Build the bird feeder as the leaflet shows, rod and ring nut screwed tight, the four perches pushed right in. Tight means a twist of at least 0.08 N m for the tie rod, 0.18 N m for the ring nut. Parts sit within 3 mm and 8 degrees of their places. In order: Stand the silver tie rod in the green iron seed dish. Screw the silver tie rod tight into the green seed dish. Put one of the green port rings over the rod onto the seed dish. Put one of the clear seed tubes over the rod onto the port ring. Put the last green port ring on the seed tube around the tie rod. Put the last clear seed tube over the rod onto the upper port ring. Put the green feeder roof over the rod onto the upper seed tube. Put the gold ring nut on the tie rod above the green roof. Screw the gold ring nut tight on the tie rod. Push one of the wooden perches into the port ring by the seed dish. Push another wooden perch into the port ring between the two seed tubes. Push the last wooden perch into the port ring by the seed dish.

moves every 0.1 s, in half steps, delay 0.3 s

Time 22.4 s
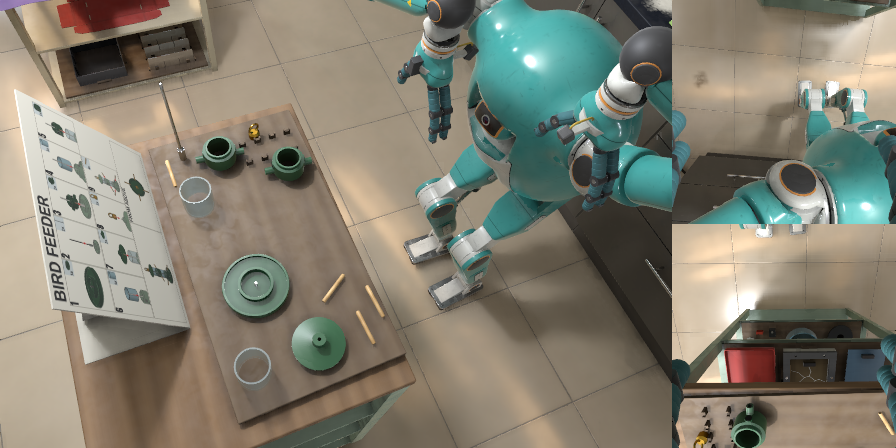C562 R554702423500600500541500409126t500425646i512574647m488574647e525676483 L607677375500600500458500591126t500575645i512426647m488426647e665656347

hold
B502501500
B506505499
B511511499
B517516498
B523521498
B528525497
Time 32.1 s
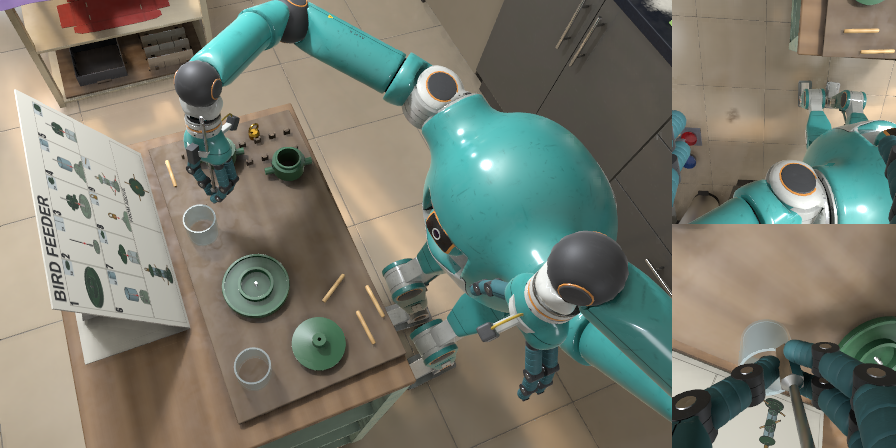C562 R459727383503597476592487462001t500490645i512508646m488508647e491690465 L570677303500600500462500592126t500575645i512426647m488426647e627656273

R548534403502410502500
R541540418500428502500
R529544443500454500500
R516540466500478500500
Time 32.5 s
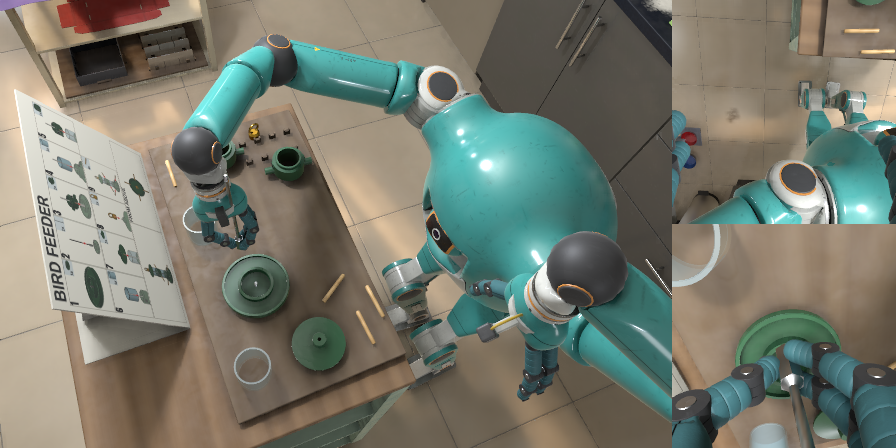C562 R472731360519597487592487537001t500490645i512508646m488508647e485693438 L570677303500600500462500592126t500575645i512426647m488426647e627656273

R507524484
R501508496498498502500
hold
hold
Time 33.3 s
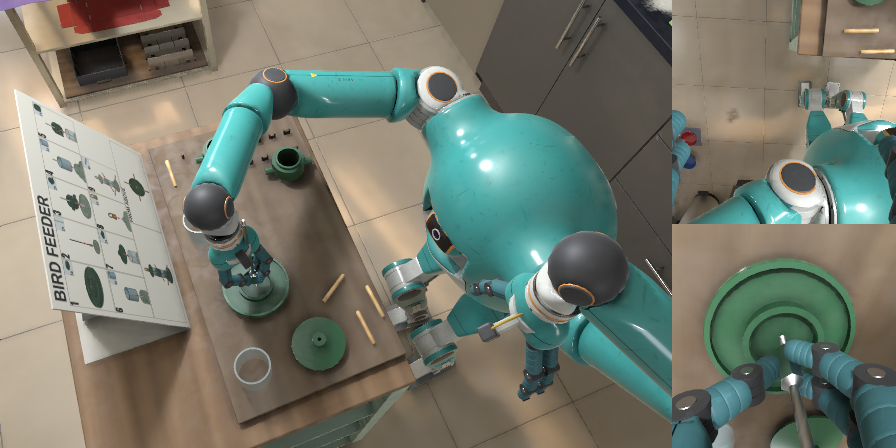C562 R477740349521598493577488563001t500490645i512508646m488508647e485698423 L570677303500600500462500592126t500575645i512426647m488426647e627657273

R500508500
R500508500
R500512500
R500512500
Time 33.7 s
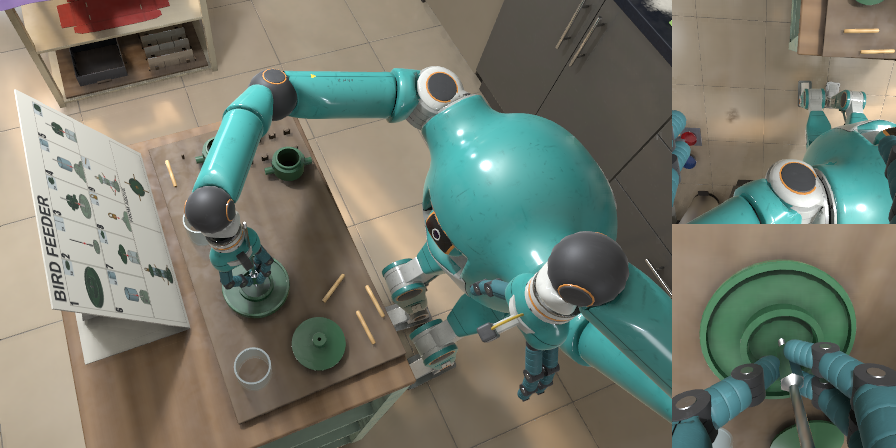C562 R478741349520598495577487563001t500490645i512508646m488508647e485699423 L570677303500600500462500592126t500575645i512426647m488426647e627657273

R500512500
R500508500
R500504500
hold
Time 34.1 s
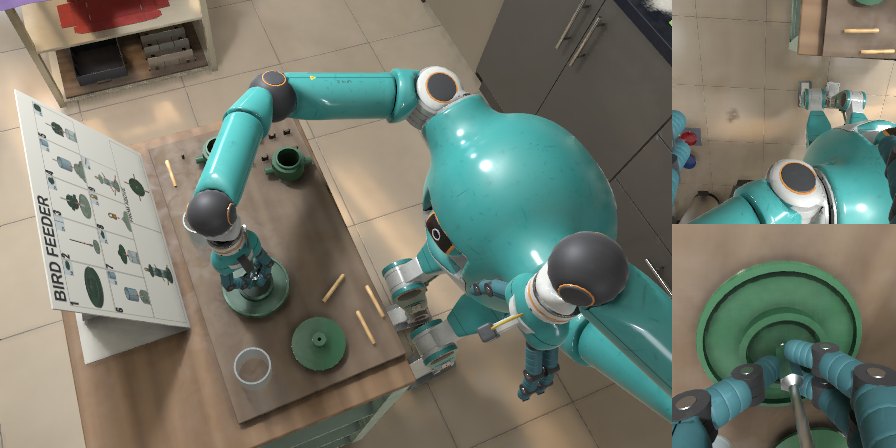C562 R478744349520598495577487563001t500490645i512508646m488508647e484700423 L570677303500600500462500592126t500575645i512426647m488426647e627657273

hold
R501500504500544500500t500518491i500487493m500486493e498490521
R501500506500588500500i500486493
R501500506500606500500t500519490
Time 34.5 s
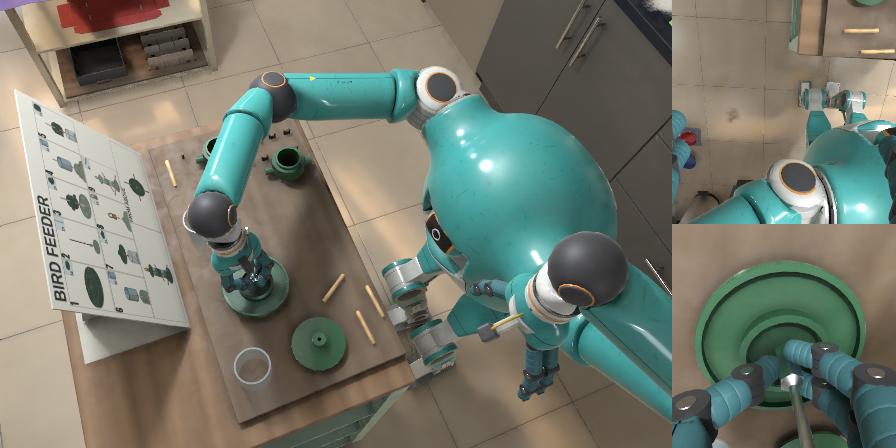C562 R478744349520598495577487563001t500490645i512508646m488508647e484700423 L570677303500600500462500592126t500575645i512426647m488426647e627657273

R503500505500606498500
R503502505500606498500e501482536
R505502505500608498500
R507502503500606500500
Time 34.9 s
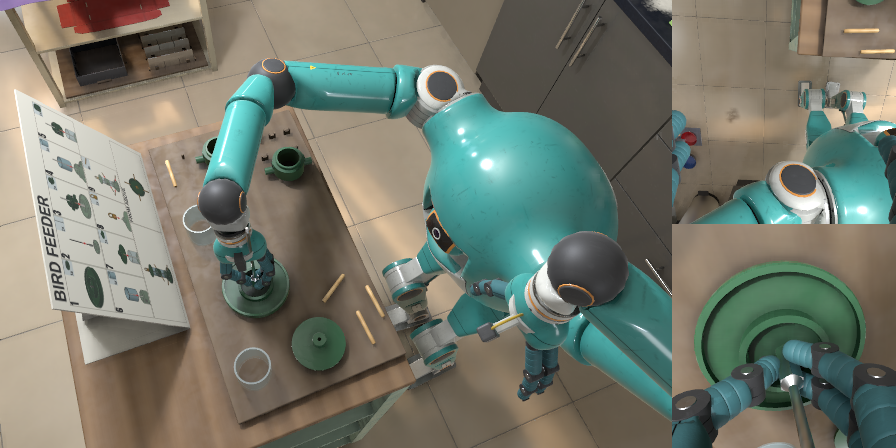C562 R478744349512598483599488498001t500490645i512508646m488508646e484699432 L570677303500600500462500592126t500575645i512426647m488426647e627656273

R506502501502606498500
R506502501502608498500e503474495
R506502499500608500500
R506502499500606500500
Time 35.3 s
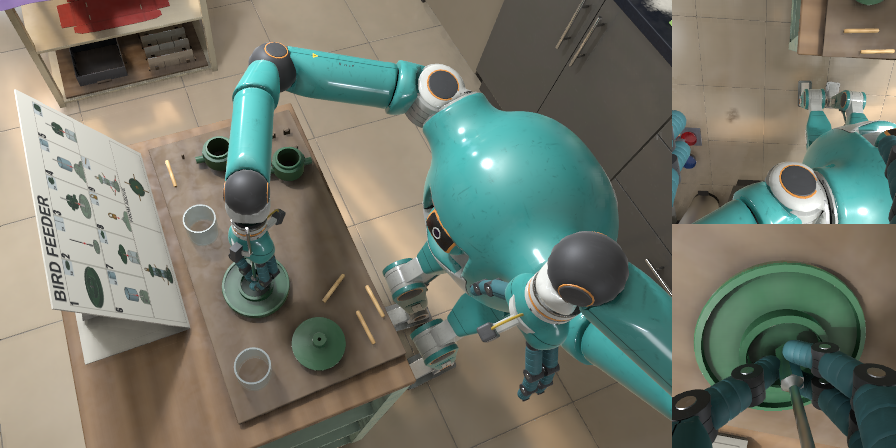C562 R478745350496598479569487428001t500490645i512508646m488508646e484695436 L570677303500600500462500592126t500575645i512426647m488426647e627656273

R505502497500606498500
R505502495500608498500e508478458
R505502495500608498500
R503502493500606500500
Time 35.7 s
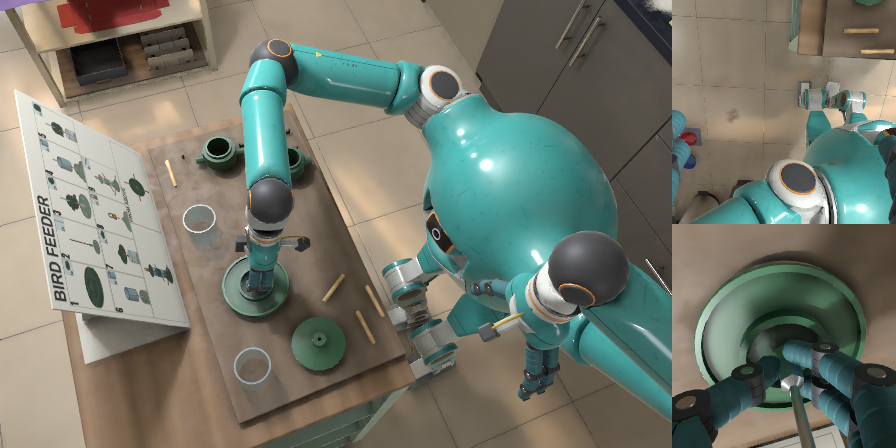C562 R479745350482598488497487401000t500490645i512508646m488508646e485690432 L570676303499600500462500592126t500575645i512426647m488426647e627656273

R503502493500600500500t500518491i500487494
R501502494500572500500t500511494i500493496m500492496
R499502496502530500500t500499499i500504500m500503499
R500500498509470504500t500490501i500511501m500511500e505490493
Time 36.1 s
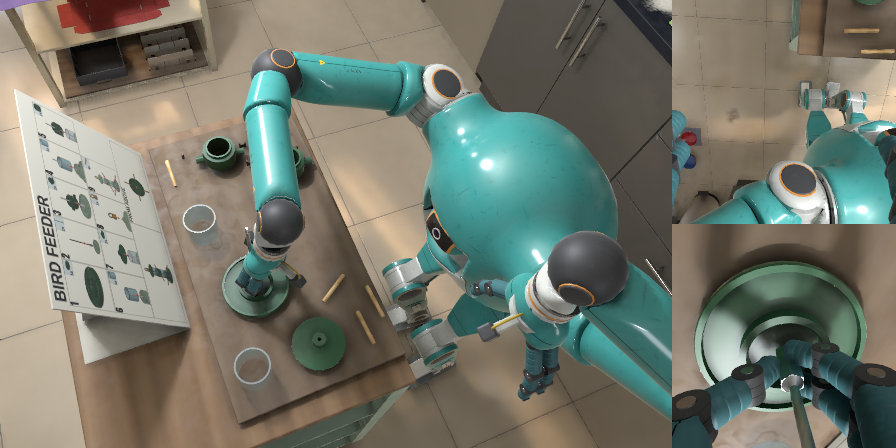C562 R480745349479598504429487431000t500490645i512508646m488508646e487687422 L570677303500600500462500592126t500575645i512426647m488426647e627656273

R500496500520422510500t500489501i500513501m500512500
R500494502524400516500t500489501i500511501m500511501
R501494504522394520500t500496500i500505500m500505500e500488520
R501496504517394523500i500501500m500501500
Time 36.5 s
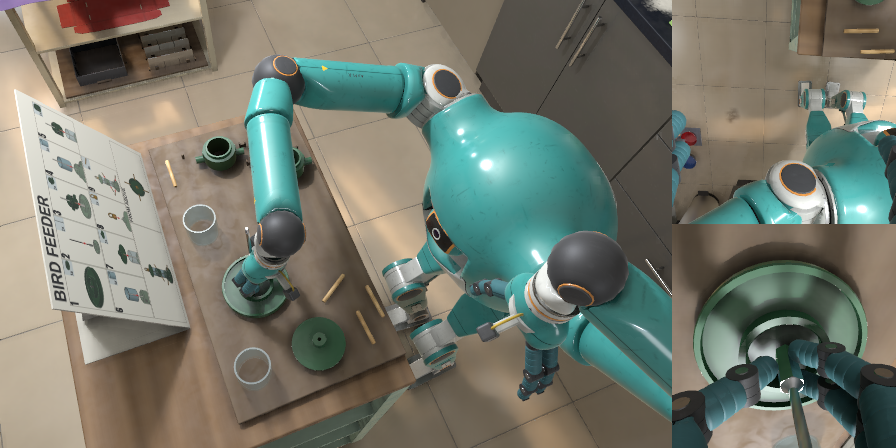C562 R480744349474596508440490421016t500483645i512516646m488516646e488685419 L570677303500600500462500592126t500575645i512426647m488426647e627657273

R501496504511396524500m500499500
R497498507505394515500e493500577
R495500507501394506500
R495500505500398502500
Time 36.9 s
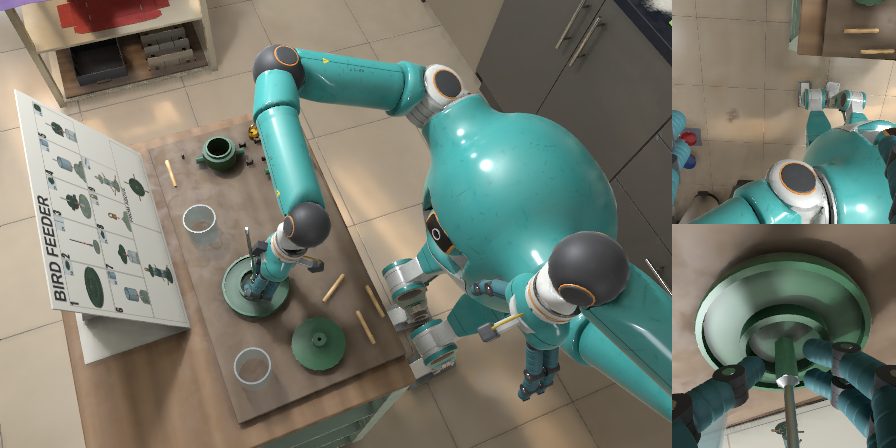C562 R479743349457590492514498401025t500478645i512521647m488521646e488684426 L570676303499600500462500592126t500575645i512426647m488426647e627656273

R495502503500404500500
R494498501500408500500
R494498501500410500500e501524545
R494500501498412500500
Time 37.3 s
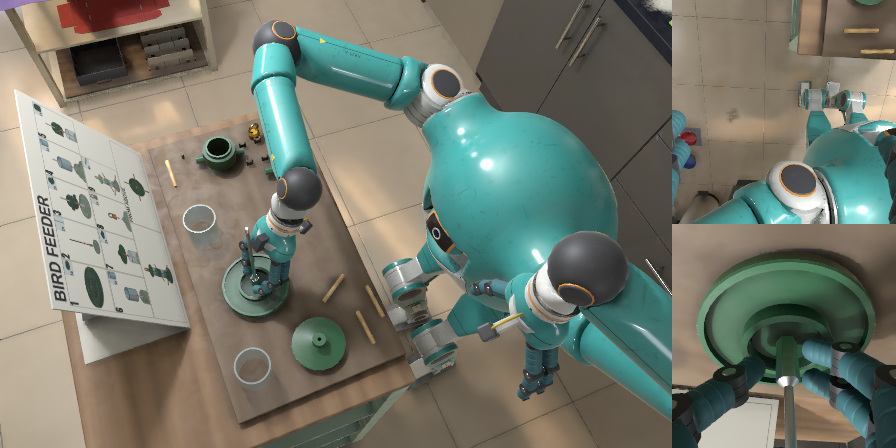C562 R479743350472589465578500437025t500478645i512520647m488520646e486688444 L570677303500600500462500592126t500575645i512426647m488426647e627656273

R494500499498412500500
R493500497500412500500t500502500i500498500m500499500e487562484
R495498495500408502500t500505500i500495500m500495500e482584461
R495502497500402500500
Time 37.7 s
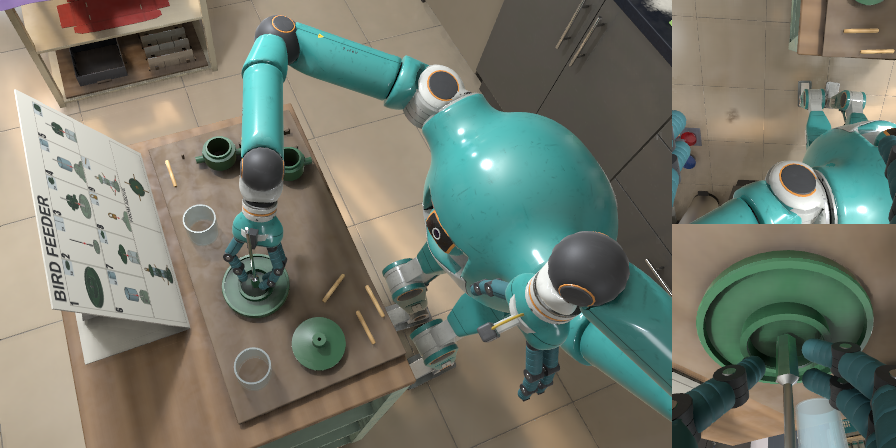C562 R478743350495589455599500489025t500478645i512520647m488520646e486692451 L570676303499600500462500592126t500575645i512426647m488426647e627656273

R495504495500396500500t500505500i500495500m500495500
R496496493498392502500t500505500i500495500m500495500
R501500494498418502500t500505500i500495500m500495500
R499500496498462500500t500505500i500495500m500495500
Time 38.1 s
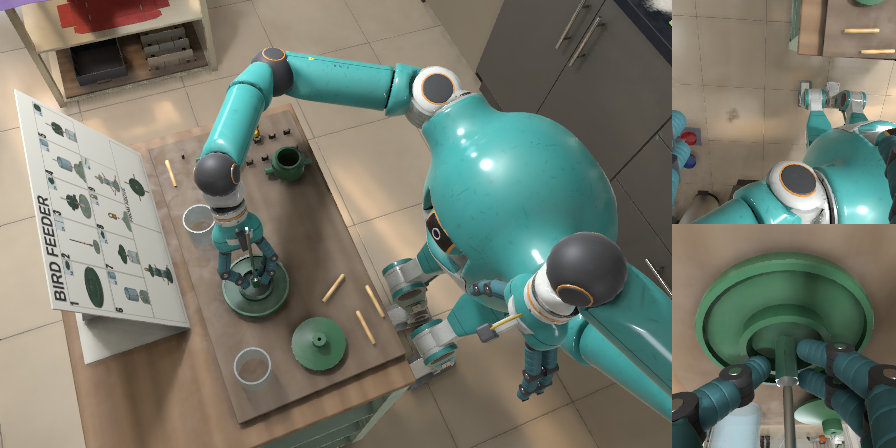C562 R478743349529589465578499563015t500483645i512516647m488516647e483707439 L570676303500600500462500592126t500575645i512426647m488426647e627656273

Rt500499500i500499500m500495500
R500500502t500504498i500496498m500497498
Rt500512495i500491496m500492496
Rt500515493i500489495m500491495
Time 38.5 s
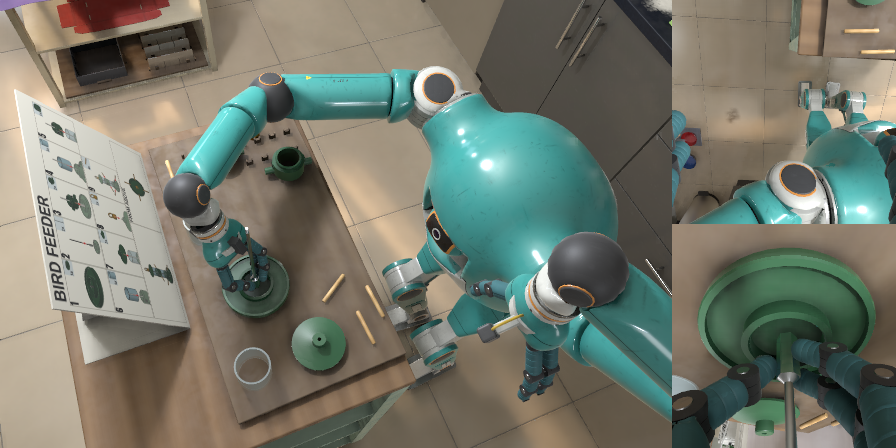C562 R478743349540589477549500587008t500487646i512513647m488512647e483708429 L570677303500600500462500592126t500575645i512426647m488426647e627656273

R500500502502528500500i500490496m500491496
R501502504502572500500e500494571
R503502505500600500500t500513494
R505502505500604500500t500513494i500488496m500490496e507478582
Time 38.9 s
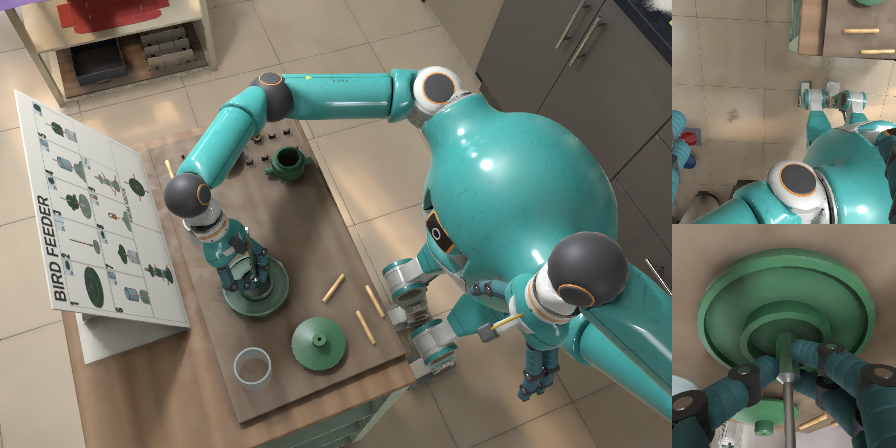C562 R478743349538589475556500583006t500488645i512512646m488510646e483708431 L570677303500600500462500592126t500575645i512426647m488426647e627656273

R505504505500600500500t500516492i500486494m500488495
R507504503500596500500t500518491i500485494m500487494e510464539
R506504501500592498500
R506504499500592498500
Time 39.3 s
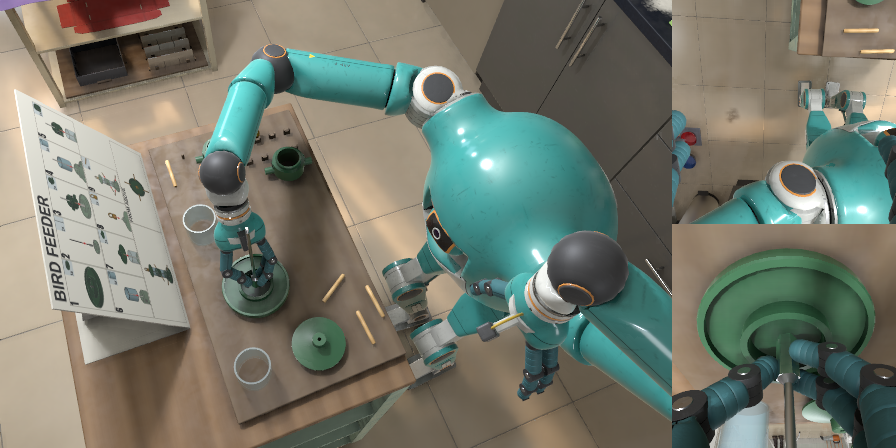C562 R478743349510589456597500524005t500488645i512512646m488510646e484704448 L570677303500600500462500592126t500575645i512426647m488426647e627656273

R508504498500592500500
R507504496500592500500e499468453
R505504495500594500500e498462439
R505504493502598500500
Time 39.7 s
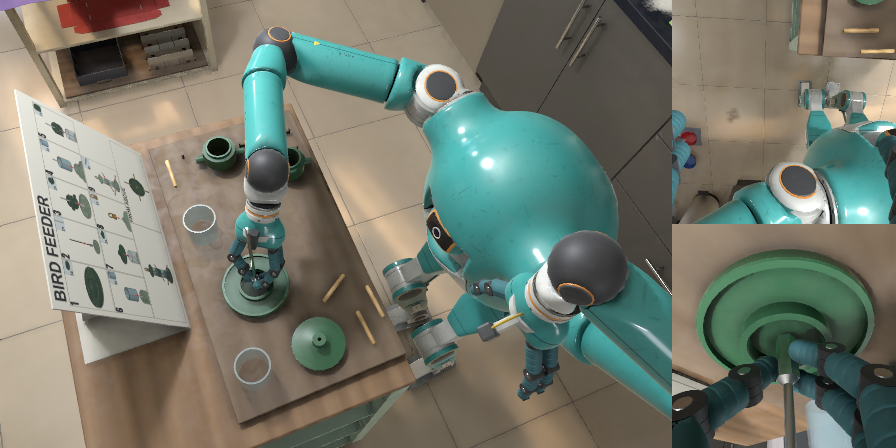C562 R479743350480589459590500457005t500488645i512511646m488510646e485697448 L570677303500600500462500592126t500575645i512426647m488426647e627656273

R502506491502606500500
R502506491500610500500
R500504490500610500500e513492395
R500506490502610500500e524480397 Le500500500
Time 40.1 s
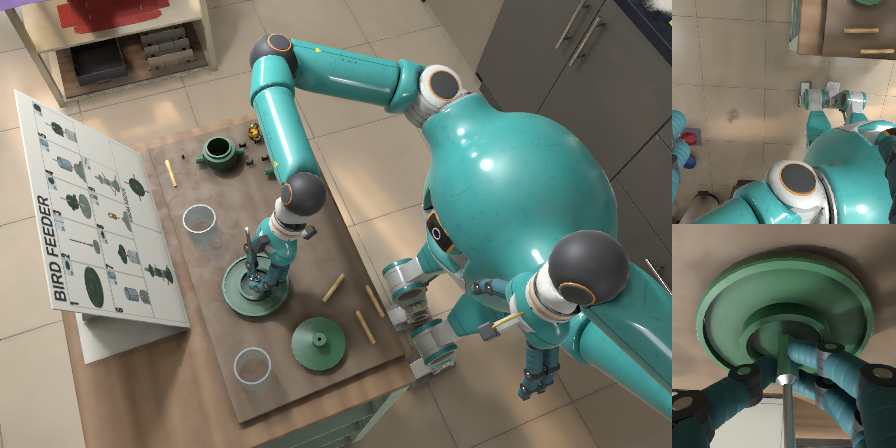C562 R479743349459589482539500408005t500488645i512511646m488510646e485691432 L570676303499600500462500592126t500575645i512426647m488426647e627656273

R498506490502612500500e537456403
R496504491502598502500t500511495i500492497m500493497e539456421
R497504495502562502500t500502500i500499500m500499500e527474452
R497502496500512500500t500499500i500502500m500501500e514476489
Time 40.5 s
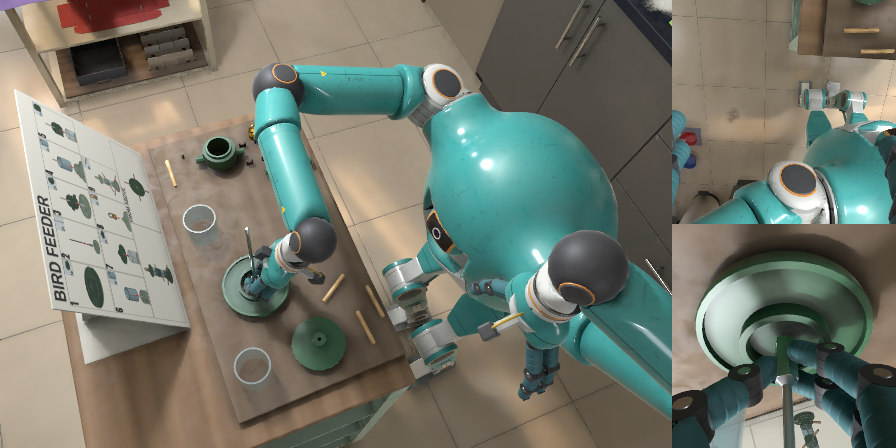C562 R480743349459590517460500408005t500488645i512511646m488510646e490685412 L570677303500600500462500592126t500575645i512426647m488426647e627656273

R498502502500450500500t500498500i500503500m500503500
R501500506500406500500t500497499i500505500m500504500e485478568
R500500508500390500500t500496499i500506500m500506500e476498591
R498498509500388500500t500495500i500506501m500506501e475512599
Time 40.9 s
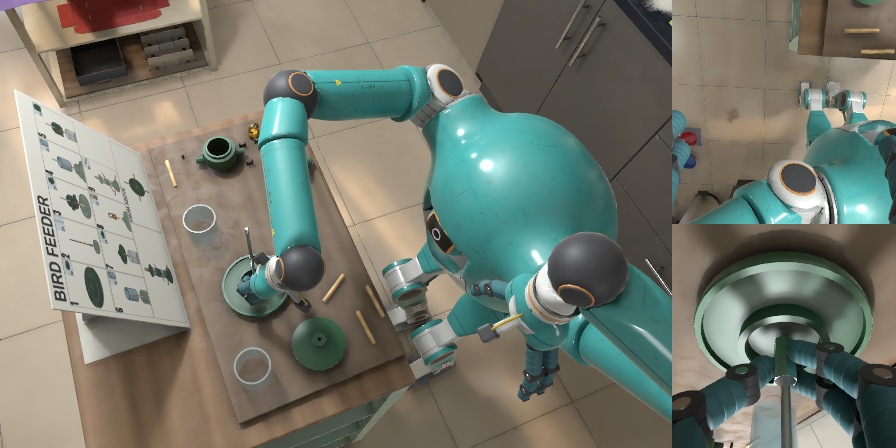C562 R479743348461589522450500413009t500485646i512511646m488511646e493680409 L570677303500600500462500592126t500575645i512426647m488426647e627656273

R498502509500388500500e479520606
R495498505498390500500t500498501e487518607
R495500505500396500500
R495500503500400500500m500501500
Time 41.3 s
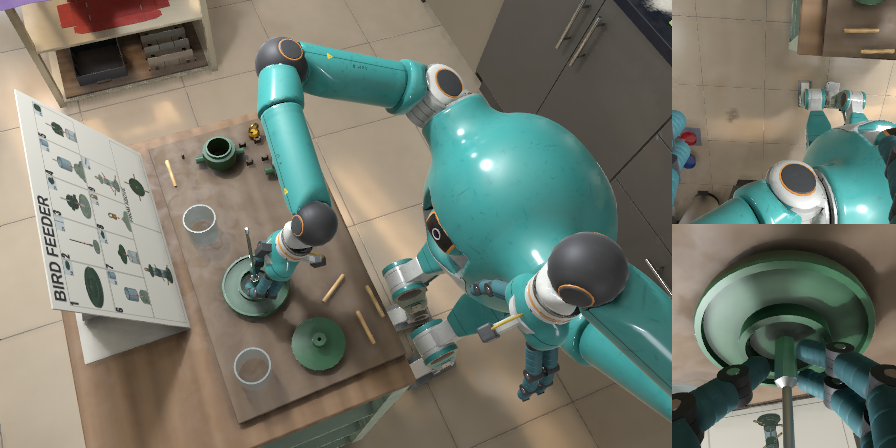C562 R479743349457589486530500405020t500480645i512518646m488517647e488681430 L570677303499600500462500592126t500575645i512426647m488426647e627656273

R494502501500406500500
R494498501500410500500e499526547
R494498501500412500500
R494500499498414500500e488552511
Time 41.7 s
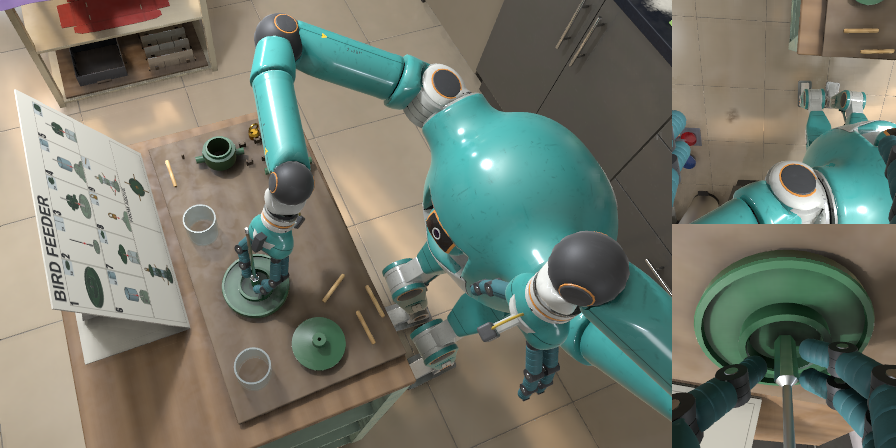C562 R479743349478589461587500450022t500479646i512518647m488519647e487687447 L570677303500600500462500592126t500575645i512426647m488426647e627656273

R495500497498412502500t500504500i500498500m500497500e483576489
R495500497500404502500t500506500i500495500m500495500e480594463
R493498495500398502500t500506500m500495500e483582438
R495508497500392500500t500506500i500495500m500495500
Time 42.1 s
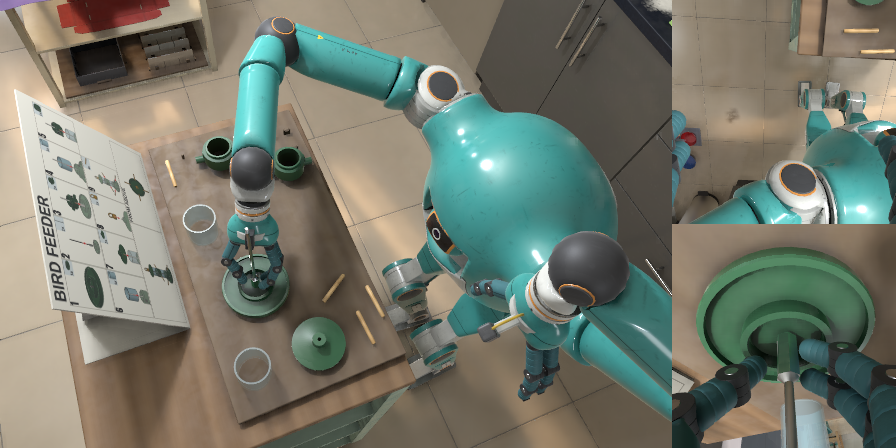C562 R478743349505589455599500512021t500480646i512518647m488518647e485698449 L570677303500600500462500592126t500575645i512426647m488426647e627656273

R496498493498388500500t500506500i500495500m500495500
R501498494498420500500t500506500i500500499m500494500
R502502498500464502500i500501500m500499500
R500502500500492502500t500506497i500494498m500496498
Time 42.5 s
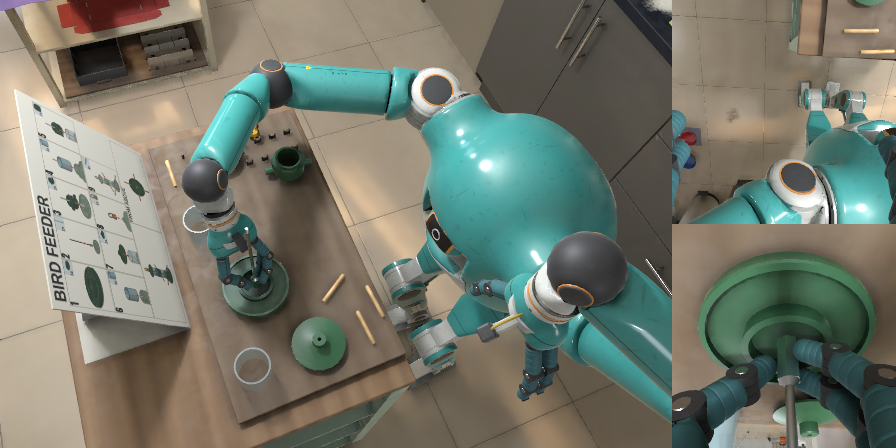C562 R478743349536589471562500578008t500488646i512513647m488513647e483709433 L570676303499600500462500592126t500575645i512426647m488426647e627656273

Rt500513493i500488496m500491495
Rt500519489i500483493m500485493
R500502502500534502500t500516492i500487495m500489495e500498539
R501502506502578502500t500513494i500489496m500493497
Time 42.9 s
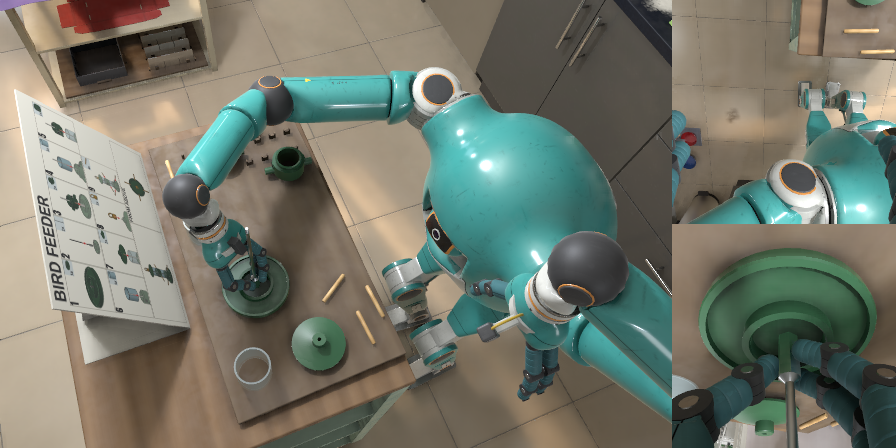C562 R478743349540589477549500587006t500489646i512513646m488511647e483709428 L570676303500600500462500592126t500575645i512426647m488426647e627656273

R504502507500600500500t500513494i500488495m500493497e502492591
R506504507500602498500t500515493i500486495m500491497e506486580
R506504507500600498500t500517491i500485494m500490496
R507504505500596498500t500518490i500484494m500489495
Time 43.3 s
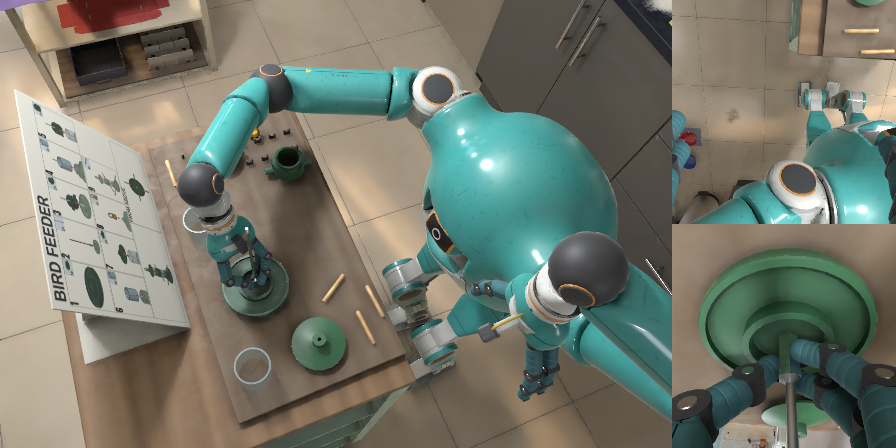C562 R478743349525589463583500556003t500490645i512512646m488509646e483708440 L570677303500600500462500592126t500575645i512426647m488426647e627656273

R507504503500594500500
R509504502500594500500
R508506500500592500500
R508506500502596498500
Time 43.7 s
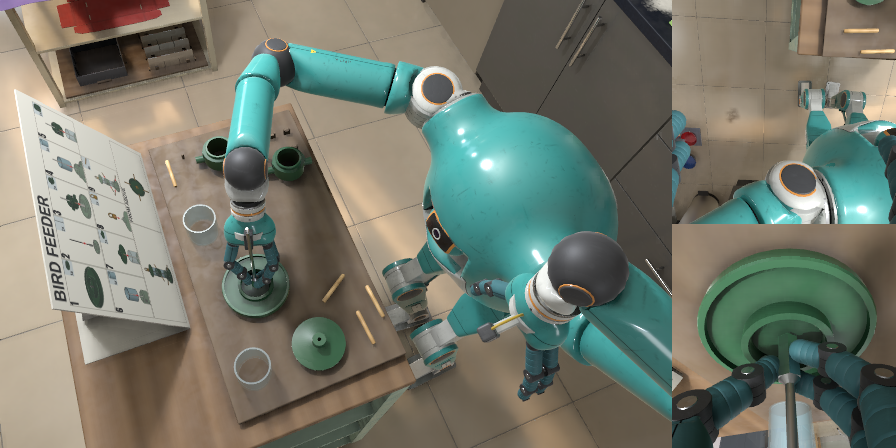C562 R478743350495589455599500489003t500490645i512512646m488509646e484704449 L570677303500600500462500592126t500575645i512426647m488426647e627656273

R510506498502602498500
R509506496502606500500
R509506494502608500500
R507506493502610500500e511478394
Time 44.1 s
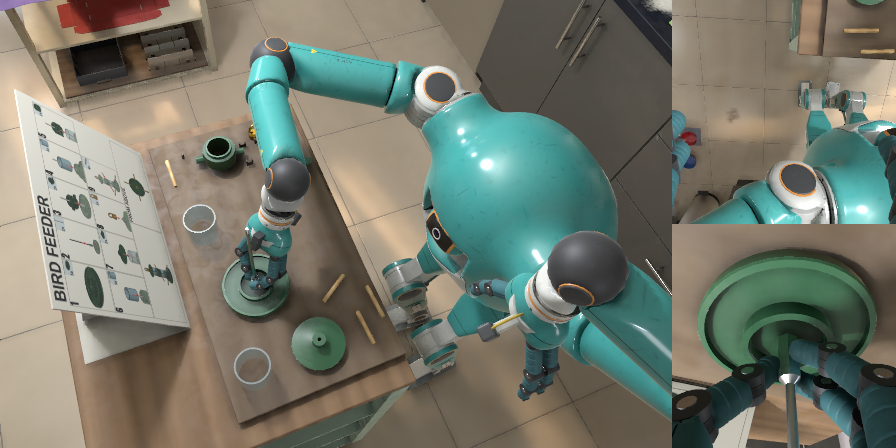C562 R479743350470589466574499433003t500490645i512512646m488509646e484700445 L570677303500600500462500592126t500575645i512426647m488426647e627656273

R506506491502610500500e524448395
R506506491502610502500e537422403 Le502502500
R504506491502612502500t500517491i500485494m500491496e546424407
R502506491502588500500t500508496i500493497m500496498e539452429
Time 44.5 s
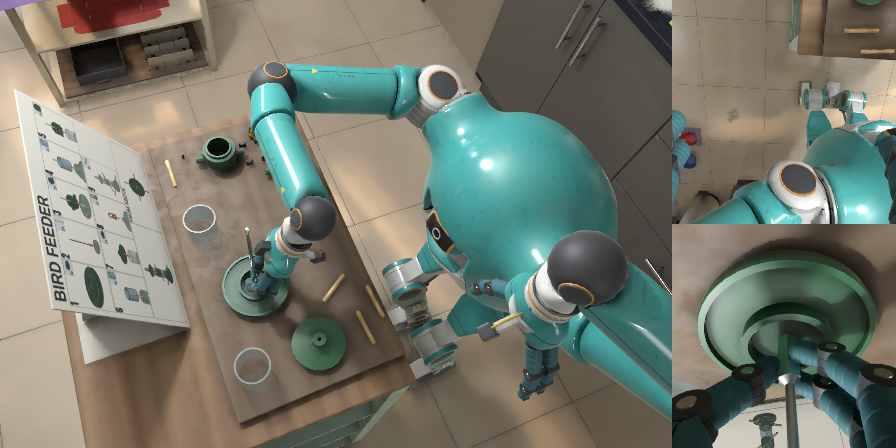C562 R479743350456590502494500400003t500490645i512512646m488508646e486693420 L570677303500600500462500592126t500575645i512426647m488426647e627656273

R501504494500550500500t500499500i500499500m500499500e524474458
R502502498500492500500t500499500i500502500m500501500e510474500
R503502504500434500500t500498500i500503500m500503500e495474544
R501502506500398500500t500497500i500505501m500504500
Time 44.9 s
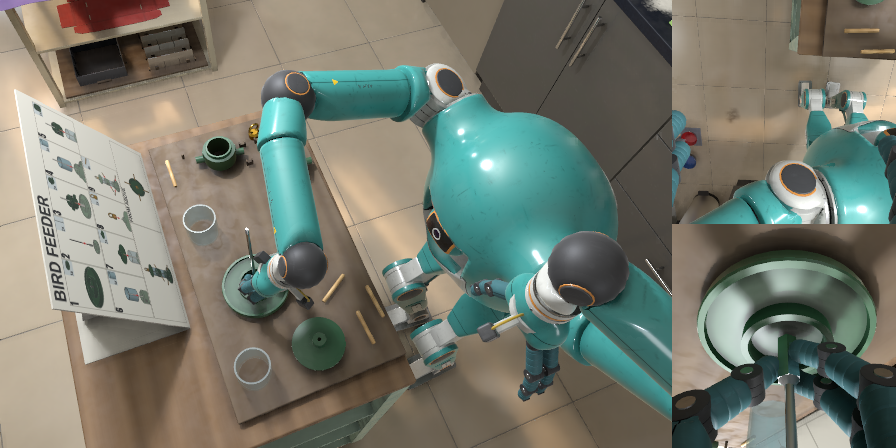C562 R480743349465589528437500422004t500489645i512511646m488509646e494682406 L570677303500600500462500592126t500575645i512426647m488426647e627656273

R499500506500386500500t500493500i500508501m500508500
R497500507500386500500t500493500i500506500m500508500
R495500507500388500500i500503500
R495500505500392500500t500498500m500503500
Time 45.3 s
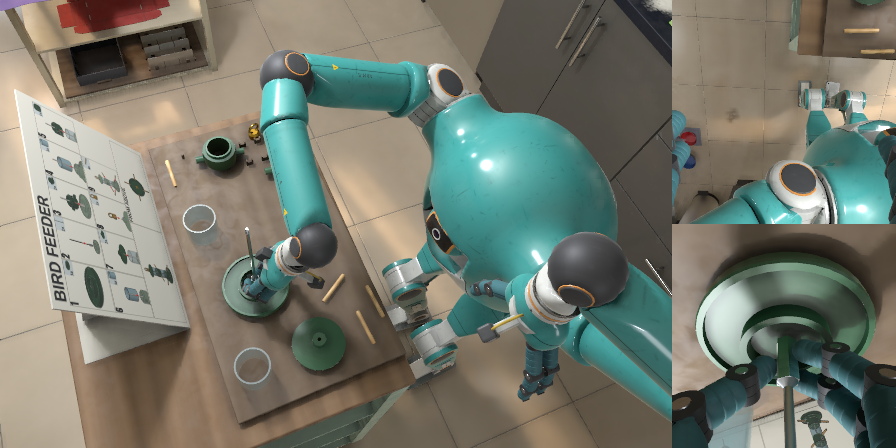C562 R480744349455589502495500400013t500485645i512516647m488514646e491679420 L570676303499600500462500592126t500575645i512426647m488426647e627656273

R495500503500398500500
R495500503500402500500e499522576
R492500502500408500500
R492498502500412500500m500499500
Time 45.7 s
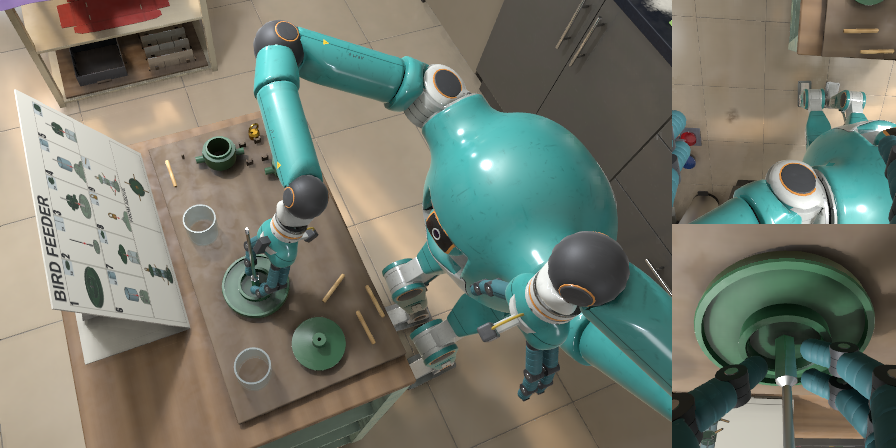C562 R479744349467589469568500427022t500480645i512519647m488519646e487684441 L570676303499600500462500592126t500575645i512426647m488426647e627656273

R494500499500412500500
R495500497498412500500e487562505 Le500500502
R495500497498410500500t500505500i500495500m500496500e480588484
R495502497500406500500e481594457
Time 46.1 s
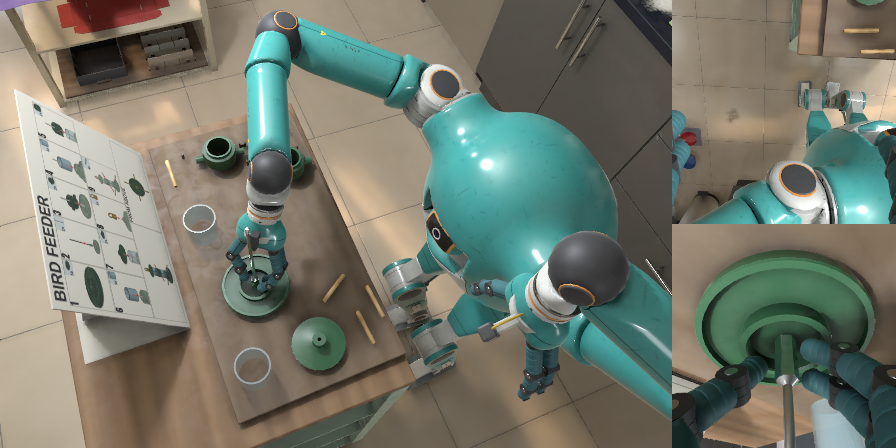C562 R478743349493589455599500484022t500480645i512519647m488519646e487690450 L570677303500600500462500592126t500575645i512426647m488426647e627656273

R495500497500400502500t500505500i500495500m500496500e487572435
R495500495498394502500t500505500i500495500m500496500
R497502495498394500500t500505500i500495500m500496500
R501500494500428500500t500505500i500499500m500496501
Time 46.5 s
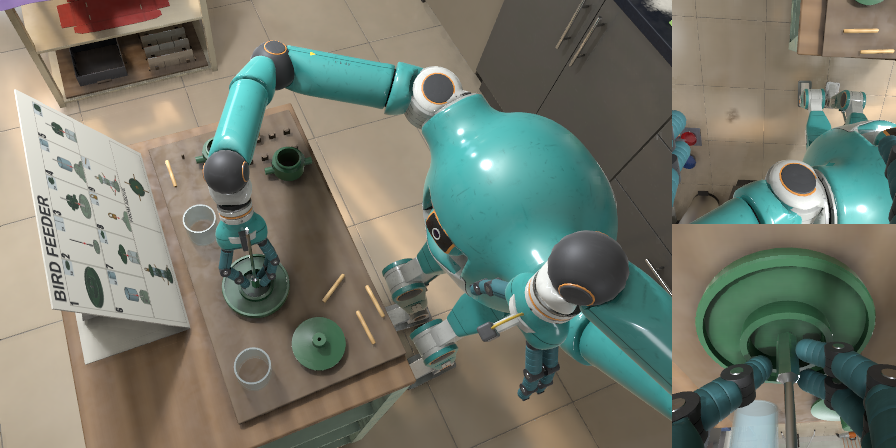C562 R478743349520589459591499542015t500484645i512516647m488516646e484704446 L570676303499600500462500592126t500575645i512426647m488426647e628656273

R501500496500472502500t500500499m500496501
Rt500499500m500495500
Rm500494500
R500500500500506500500t500503499i500497499m500497499
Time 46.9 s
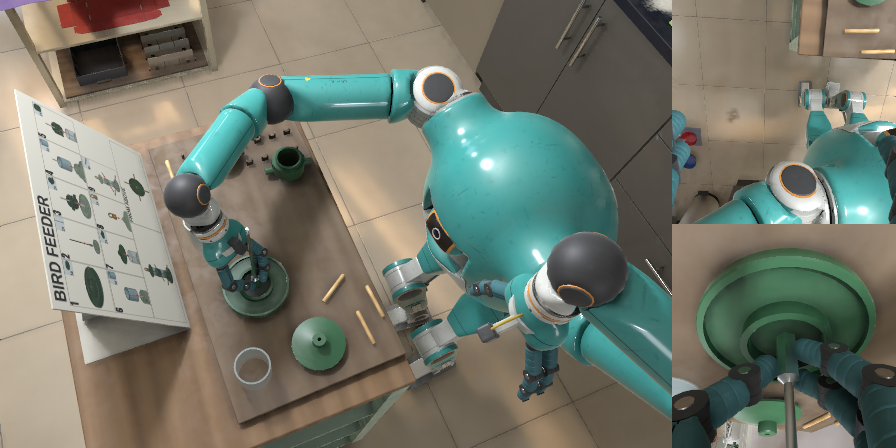C562 R478743349540589478550499587008t500488646i512515648m488511647e483709428 L570677303500600500462500592126t500575645i512426647m488426647e628656273

R500502502500542500500t500510496i500491497m500493497e497496544
R501502504500582502500t500514493i500488495m500490494
R504502507500602500500t500513494i500486495m500489495
R505502505500602500500t500515493i500485494m500488494
